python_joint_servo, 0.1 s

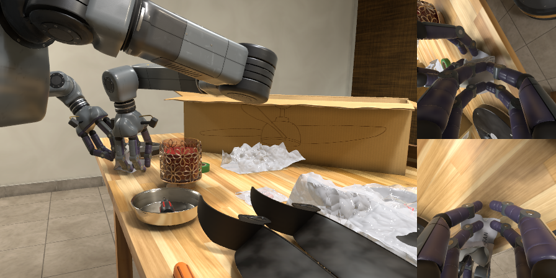R joints 64 45 -79 116 -123 89 63, 494 -60 22, 23 -4 -97, -97 -11 -23, 11, tips 22 -16 176, 22 15 176, -22 16 176, -22 -16 176. L joints 31 59 -51 130 78 -60 -29, 504 35 47, 6 -64 -77, -8 76 -64, 0, tips 22 6 175, 22 -7 175, -22 -7 175, -22 6 175. Torso joints 542. Camera -379 -660 296, 91 38 -18, 39 -92 0
right.servo_j([1.123, 0.778, -1.384, 2.027, -2.148, 1.546, 1.108])
right.gripper.move(0.011)
right.move_thumb(0.022, -0.016, 0.176)
right.move_index(0.022, 0.015, 0.176)
right.move_middle(-0.022, 0.016, 0.176)
right.move_ring(-0.022, -0.016, 0.176)
left.servo_j([0.534, 1.028, -0.885, 2.268, 1.365, -1.042, -0.503])
left.gripper.move(0.000)
left.move_thumb(0.022, 0.006, 0.175)
left.move_index(0.022, -0.007, 0.175)
left.move_middle(-0.022, -0.007, 0.175)
left.move_ring(-0.022, 0.006, 0.175)
torso.move(0.542)

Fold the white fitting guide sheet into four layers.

right.servo_j([1.122, 0.777, -1.386, 2.026, -2.150, 1.547, 1.108])
right.move_thumb(0.022, -0.015, 0.176)
right.move_middle(-0.022, 0.018, 0.177)
left.servo_j([0.537, 1.007, -0.897, 2.260, 1.342, -1.043, -0.491])
left.move_thumb(0.022, -0.013, 0.164)
left.move_index(0.022, 0.021, 0.159)
left.move_middle(-0.022, 0.021, 0.159)
left.move_ring(-0.022, -0.022, 0.158)
